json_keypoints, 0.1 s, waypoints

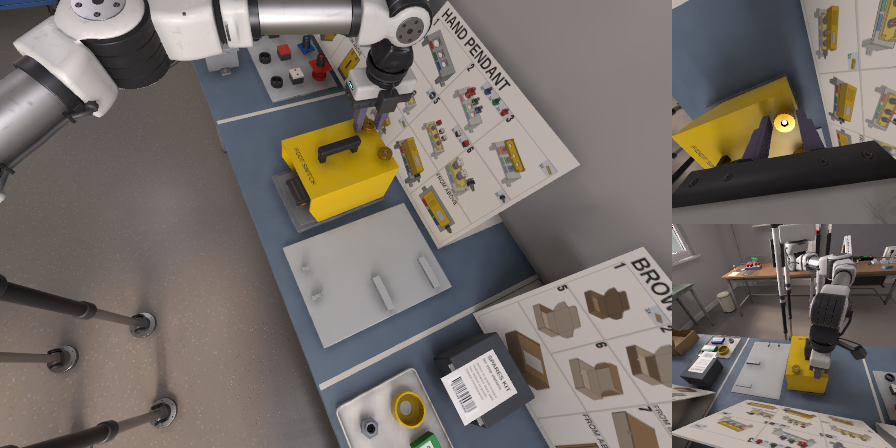R 893 143 151, 1 0 -100, 99 -12 1, 35. Base. Camera 586 -208 652, 28 32 -91, 90 -41 14
{"arm": {"points": [892.7, 143.7, 271.5, 866.2, 146.5, 151.3, 920.7, 140.2, 151.6]}, "base": [0.0, 0.0, 0.000]}

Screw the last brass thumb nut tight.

{"arm": {"points": [892.3, 143.1, 271.6, 868.1, 131.8, 151.4, 918.1, 154.4, 151.8]}, "base": [-0.2, 0.0, 0.000]}
